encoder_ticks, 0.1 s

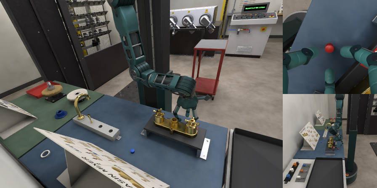R joints -81 5 94 40 -108 82, 60 315 56, 0 0 -100, 99 16 0, 42, tips 0 -29 152, 25 15 153, -26 15 152. Torso joints 845. Base. Camera 584 503 568, -62 -56 -54, -62 78 -10
1121,2106,3113,2501,820,2979,42,0,-29,152,25,15,153,-26,15,152,845,0,0,2048

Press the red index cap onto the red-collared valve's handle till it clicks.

1122,2105,3112,2501,823,2978,42,0,-29,153,25,15,153,-25,15,152,845,0,0,2048
